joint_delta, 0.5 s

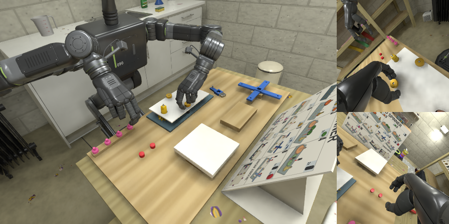R joints 125 66 -94 120 -102 80 -124, 484 -268 165, 0 0 -100, 100 -1 0, 37, tips 15 21 125, 23 73 126, 6 72 125, -10 40 66, -22 39 60. L joints 96 25 -79 86 109 -70 -40, 501 -9 69, 0 0 -100, 13 99 0, 37, tips 15 -21 125, 23 -72 125, 6 -73 125, -10 -41 60, -22 -39 55. Torso joints 182. Base. Camera 879 -467 519, -57 52 -64, 72 69 -8

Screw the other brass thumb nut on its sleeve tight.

R500500500500500500500501i500500500r500500500l500500500 L507481496482487512532501t500500500i500500500m500499500r500502504l501500503 B500500500
